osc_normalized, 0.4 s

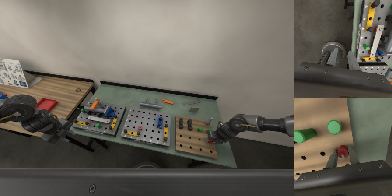R 337 -467 51, 0 -1 -100, -19 -98 1, 32. L 310 449 227, 0 0 -100, 91 -42 0, 32. Base. Head 0 51. Camera 126 0 811, 63 0 -78, 0 -100 0

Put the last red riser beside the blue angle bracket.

[0.000, -0.003, 0.021, 0.000, 0.000, 0.000, 0.67, 0.000, 0.000, 0.000, 0.000, 0.000, 0.000, 0.42, 0.000, 0.000, 0.000, 0.000, 0.000]
